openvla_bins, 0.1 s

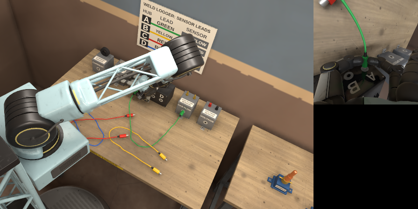R -125 -68 1566, -56 24 79, -66 -70 -26, 8, tips 0 -18 157, 30 125 157, 0 13 159, -30 109 170. Base. Camera 1227, 13 -62 -77

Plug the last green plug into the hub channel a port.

127 130 126 130 127 125 0 128 128 128 128 128 128 128 128 128 128 128 128 128 128 128
